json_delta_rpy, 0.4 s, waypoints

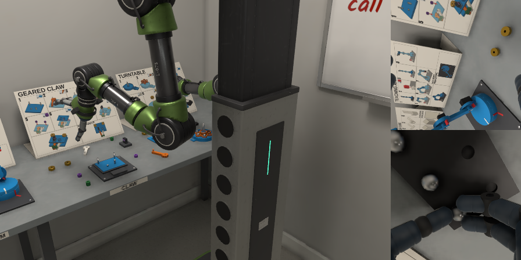R 601 -249 13, 0 0 -100, -84 54 0, 5, tips 0 -12 129, 12 9 130, -12 12 131. L 464 341 232, 80 21 -56, -54 -14 -83, 126, tips 0 75 145, 12 -74 147, -12 -74 147. Base. Camera -733 751 692, 70 -59 -39, -65 -76 -1

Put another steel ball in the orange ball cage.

{"right": {"position": {"x": -0.6, "y": 0.5, "z": 5.4}, "grip": 0.01, "thumb": {"thumb_x": 0.0, "thumb_y": 2.0, "thumb_z": -1.3}, "index": {"index_x": 0.0, "index_y": -0.8, "index_z": -0.7}, "middle": {"middle_x": 0.0, "middle_y": -2.1, "middle_z": -1.1}}, "left": {"position": {"x": 0.1, "y": 0.1, "z": 0.0}}, "base": {"forward": -0.2, "left": 0.0, "turn_left": 0.0}}
